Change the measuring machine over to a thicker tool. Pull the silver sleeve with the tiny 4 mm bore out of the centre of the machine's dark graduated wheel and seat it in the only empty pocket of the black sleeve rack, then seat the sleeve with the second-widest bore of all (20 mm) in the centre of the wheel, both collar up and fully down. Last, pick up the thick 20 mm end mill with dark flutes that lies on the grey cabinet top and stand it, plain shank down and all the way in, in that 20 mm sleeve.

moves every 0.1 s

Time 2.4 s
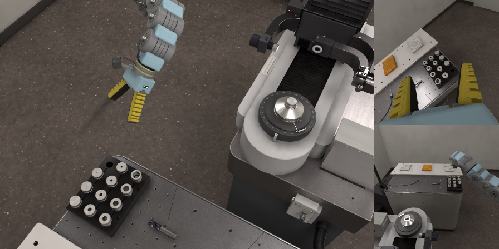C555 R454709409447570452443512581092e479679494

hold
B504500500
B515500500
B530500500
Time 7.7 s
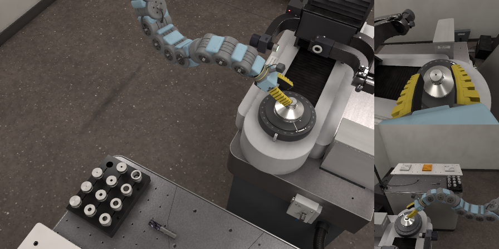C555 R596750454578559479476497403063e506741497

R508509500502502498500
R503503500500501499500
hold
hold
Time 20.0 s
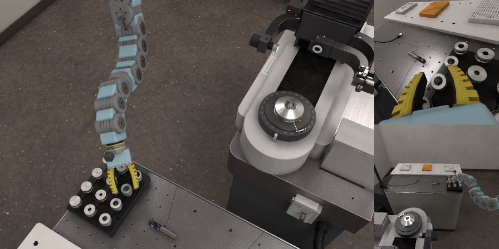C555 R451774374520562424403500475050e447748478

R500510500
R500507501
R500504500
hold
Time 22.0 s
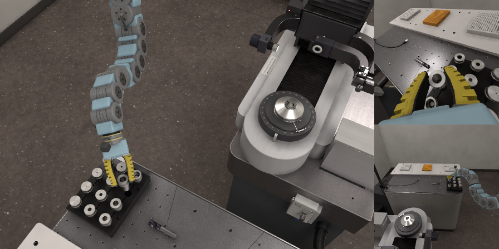C555 R451759374520562424403500474035e447741475

hold
R500499500
R502499500
R511498505500498500500
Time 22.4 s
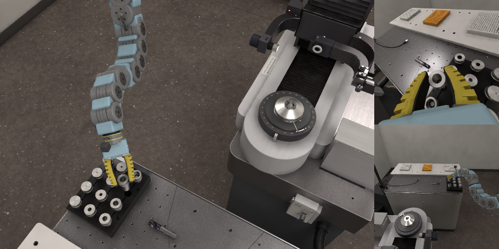C555 R451759374521562424404500474035e447741475

R521496511501496500500
R533495517501494499500
R542494520502492498500
R547495523502491498500
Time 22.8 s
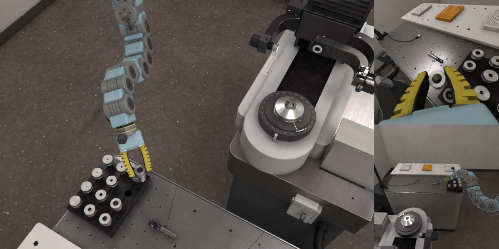C555 R467756382529563428407502464035e454742479

R548494524502491498500
R547495524503491498500
R548494523503490498500e520498509
R548493524502490498500
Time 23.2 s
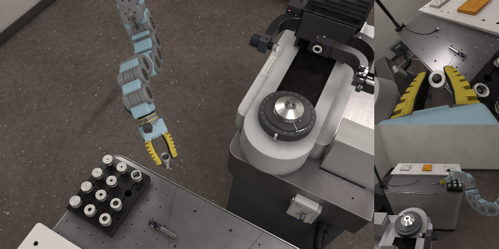C555 R488754393540564435412506452035e465741484

R548493524502491497500
R548493524502491497500
R548493524502490498500
R548494525503490498500
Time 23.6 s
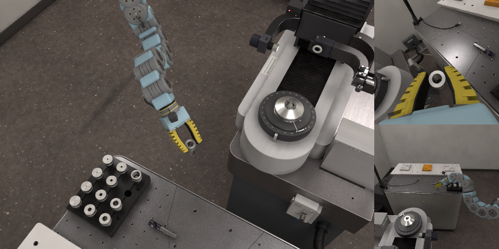C555 R509751404551565443420510441035e476740488

R548493524502491498500e521496507
R548493524502491498500
R547493525502491498500
R546493524502490498500
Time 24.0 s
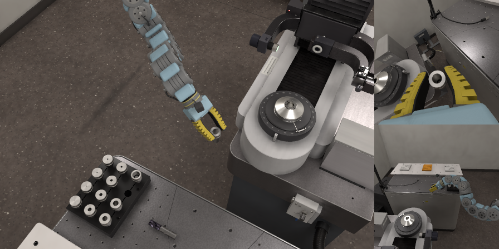C555 R530749414559565452429514431035e486738492

R547493525502490498500
R547492524502491497500
R546493524502491497500
R545493524502491498500e519494505
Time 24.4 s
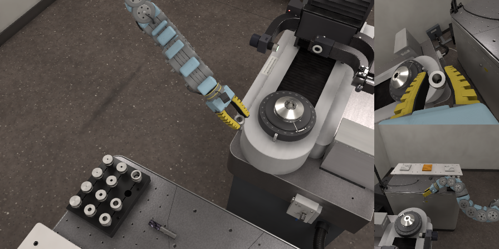C555 R551746424568564463440518422035e497735495

R546493525502491498500
R546494526502491498500
R546494526503491498500
R546493525502491498500
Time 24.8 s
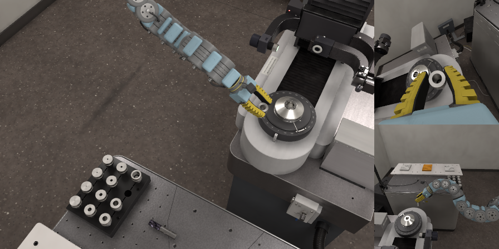C555 R572743435574563475452523415035e506731498

R546492524502491498500
R546493525502491497500
R544493524502491497500
R540501523502492498500
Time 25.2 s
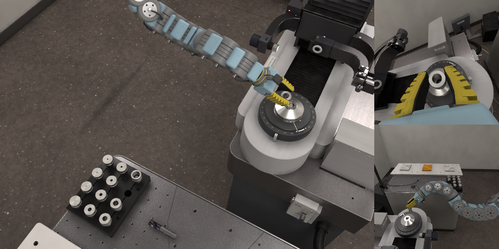C555 R593741446578561488465526410035e515726498

R534506518501494498500
R521513512501496498500
R507516505
R500512501
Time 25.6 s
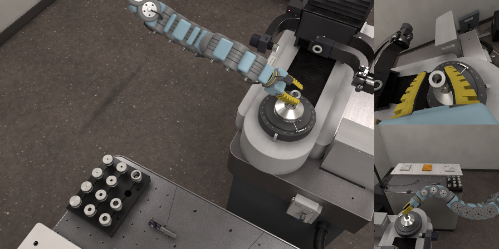C555 R601746450579560492470528409035e518727498

R499503499500500500500
hold
hold
R500500500
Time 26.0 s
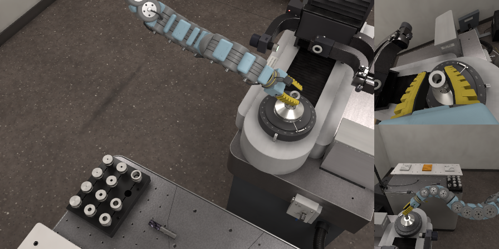C555 R601747450579560492470528409035e518727498

R500502500
R500504500
R499505500
R499505499
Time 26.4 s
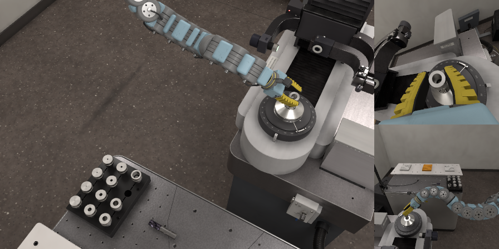C555 R601749450579560492470528409035e518728499

R500504499
R500502498
R499502498499500501500
R499502499497500501500
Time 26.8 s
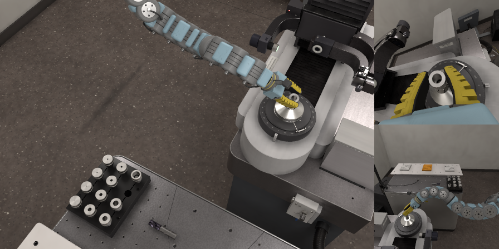C555 R601750449579560492470527409035e517729498

R500500502495500501500
R501500503492500503500
R502500504490500503500
R502501504490500503500
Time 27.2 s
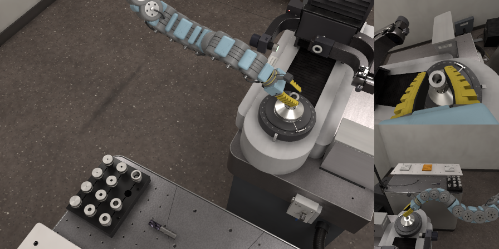C555 R601750451577562484469514406035e520730503

R502502504491500503500
R502501504492500502500
R501501503493500502500
R501503503495500502500
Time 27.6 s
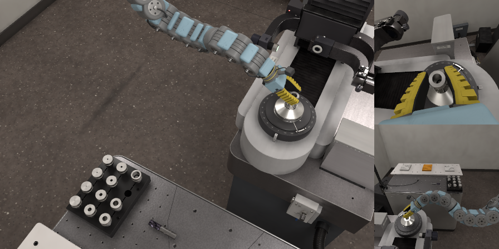C555 R602751453574563477469502405035e522732509

R501505501497500501500e498507502
R500506501
R500505500
R500505500
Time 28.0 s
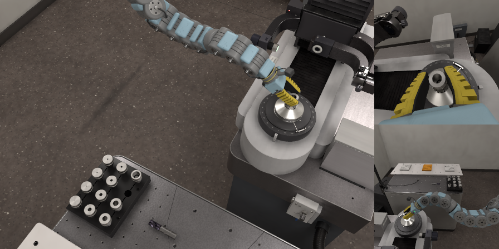C555 R602754453574563476469500405035e521734510

R500505500
R500506500
R500505500
R500505500
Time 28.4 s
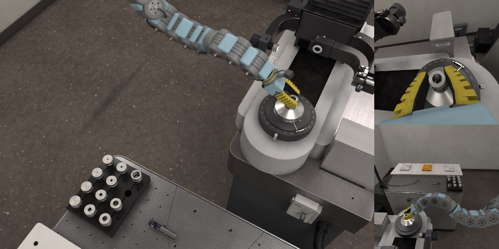C555 R602756453574563476469500405035e521736510

R500505500
R500504500
R500504500
R500504500
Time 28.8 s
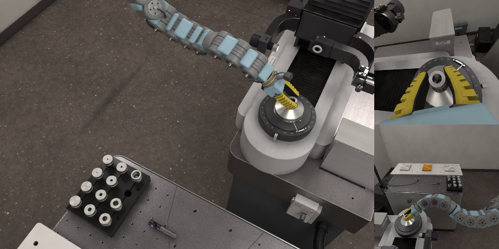C555 R602759453574563476469500405035e520737511

R500504499
R500504499
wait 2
R500500500
hold
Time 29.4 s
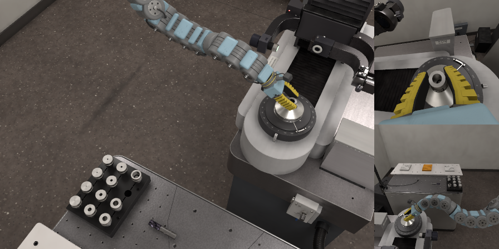C555 R602760453574563476469500405035e520738511

hold
hold
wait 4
R500500500500500500528
hold
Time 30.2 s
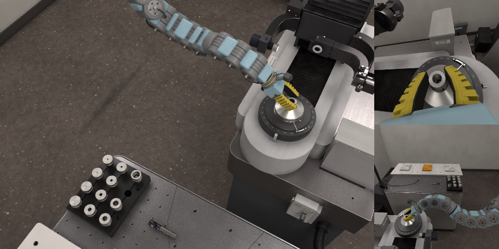C555 R602760453574563476469500405038e520738511

hold
hold
R500499500
R500493500
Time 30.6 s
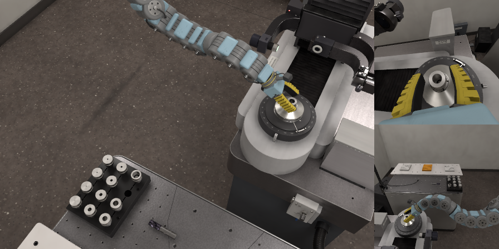C555 R602760453574563476469500405059e520737511

R499484500
R497475500
R494470502
R491469503
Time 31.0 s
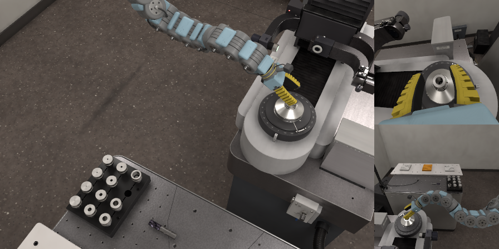C555 R600747453574562475469500405059e521733511

R489472503
R490480503
R494486503
R498493502
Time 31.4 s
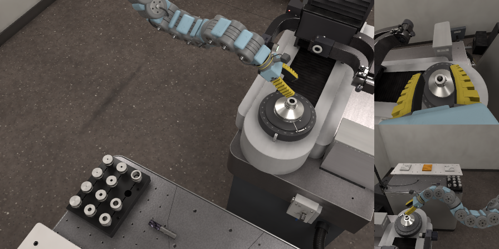C555 R596738454574562475469500405059e522728511

hold
hold
hold
hold
B503500494
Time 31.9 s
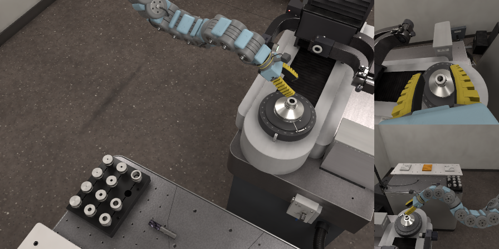C555 R596739455574563476469500405059e522728511

B509500485
B515500474
B521500464
B526501454
